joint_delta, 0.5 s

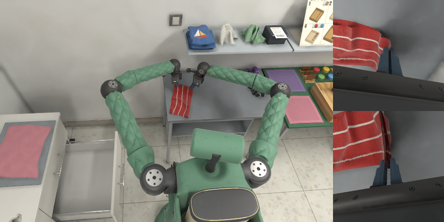R joints 99 36 -102 94 -80 67 -22, 856 -83 796, 9 25 -96, 98 -21 3, 9. L joints 104 26 -110 86 105 -67 -47, 888 27 797, 8 -17 -98, 97 -22 11, 3. Torso joints 455. Base. Camera -364 258 2120, 60 -8 -79, -9 -100 3

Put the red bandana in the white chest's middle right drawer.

R561514470623390494649496 L536569502626467548541499 T501 B500500500
